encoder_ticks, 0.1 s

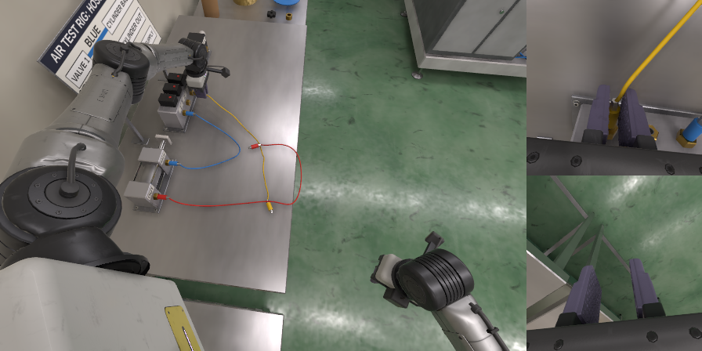R joints 65 28 -85 111 64 -90 56, 442 -64 178, 5 2 -100, 43 -90 0, 34. L joints 47 69 -82 39 -74 59 -75, 367 770 56, -3 2 -100, -64 -77 0, 14. Torso joints 491. Base. Head 58 64. Camera 194 52 769, 23 37 -90, 85 -53 0
2785,2369,1086,3307,2780,1026,2681,34,2584,2835,1110,2487,1203,2719,1196,14,491,0,0,2048,2708,2776

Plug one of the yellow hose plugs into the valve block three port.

2783,2367,1085,3310,2779,1025,2686,34,2569,2849,1113,2479,1214,2718,1173,0,491,0,0,2047,2707,2776
